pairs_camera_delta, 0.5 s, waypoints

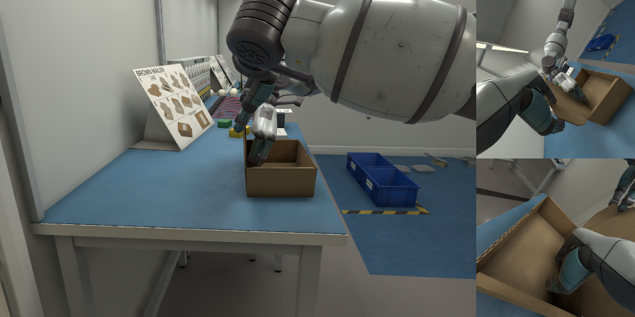R 49 18 897, -25 91 34, -7 33 -94, 30, tips 22 23 154, 21 93 155, 9 54 93. L 14 -90 672, -32 67 67, -28 61 -74, 27, tips 21 -25 153, 22 -90 155, 9 -54 93. Base. Camera 332, 0 -95 -32

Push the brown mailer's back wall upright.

R: position x=+1 y=+13 z=+5 rotation rx=-0.3 ry=+0.3 rz=-0.5 grip=+1 thumb thumb_x=+8 thumb_y=+0 thumb_z=+1 index index_x=+0 index_y=+1 index_z=+0 middle middle_x=+0 middle_y=+0 middle_z=+0 | L: position x=+3 y=-5 z=+2 rotation rx=+7.8 ry=-15.0 rz=-14.8 grip=-2 thumb thumb_x=+0 thumb_y=-2 thumb_z=+0 index index_x=+0 index_y=+0 index_z=+0 middle middle_x=+0 middle_y=+0 middle_z=+0 | base forward=+0 left=+0 turn_left=+0.0
